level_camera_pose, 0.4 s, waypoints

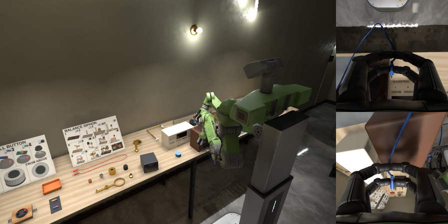R 238 873 1481, -39 90 -19, 42 -1 -91, 0, tips 18 -6 129, 18 3 129, -18 10 129, -18 -10 129. L 275 975 1319, -3 100 4, -86 -1 -51, 0, tips 19 6 129, 18 -3 130, -18 -10 129, -18 10 129. Base. Camera 1085, 0 45 89, 100 1 0
R559718620461590481542499409000t500500500i500500500m500500500r500500500 L569744580497600504414499449000t500500500i500500500m500500500r500500500 B500500500

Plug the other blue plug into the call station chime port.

R559718620461590481543500410000t500512492i500481486m500481488r500517489 L586755585500600500413500450001t500488491i500519486m500517488r500482488
